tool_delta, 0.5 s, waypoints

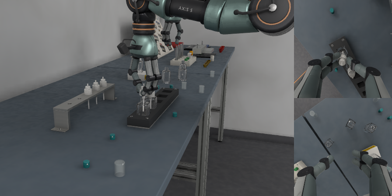R 119 151 1446, 0 100 0, -70 0 -72, 45, tips 0 -32 145, 12 30 146, -12 30 147. L -10 215 829, 0 100 0, -65 0 76, 13, tips 0 16 145, 12 -14 146, -12 -15 146. Base. Camera 1164, 0 28 96, 100 0 0

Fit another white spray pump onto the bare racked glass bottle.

R500500500500500500501t500500500i500499500m500500500 L500500512500500502488t500488495i500510496m500509497 B500500500
